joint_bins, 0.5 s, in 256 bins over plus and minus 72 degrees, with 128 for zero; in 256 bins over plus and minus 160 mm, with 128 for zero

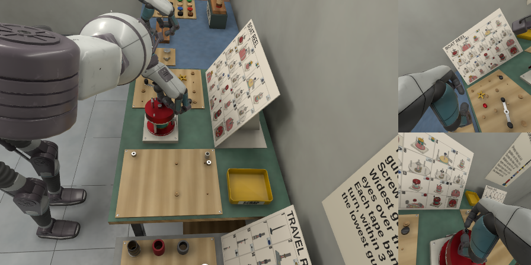R joints 94 20 -113 102 50 -90 131, 645 -12 107, 0 0 -100, 76 -65 0, 8, tips 24 38 133, 27 78 135, 9 54 91. L joints 60 68 -65 121 42 -64 58, 606 303 189, 0 0 -100, -100 0 0, 13, tips 24 -35 134, 26 -81 135, 9 -54 93. Torso joints 559. Base. Camera 643 -603 728, 11 62 -78, 99 -7 8

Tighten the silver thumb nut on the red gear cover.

128 128 128 128 128 128 128 6 128 129 128 128 126 128 128 128 129 128 128 128 128 128 128 128 29 128 128 128 128 128 128 128 128 128 128 128 128 128
